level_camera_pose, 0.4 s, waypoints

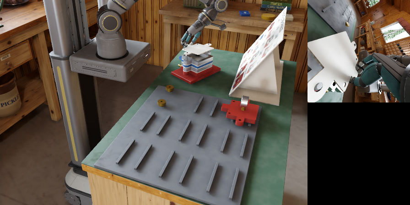R 152 536 1291, -28 94 21, -79 -9 -61, 22, tips 13 20 105, 18 55 106, 3 53 105. Base. Camera 657, 0 55 84, 100 1 0
R538634573472594521421491439022t500500500i500500500m500500500 B500500500

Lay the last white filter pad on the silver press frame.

R538637572471593522422490439007t502515496i499487496m500499500
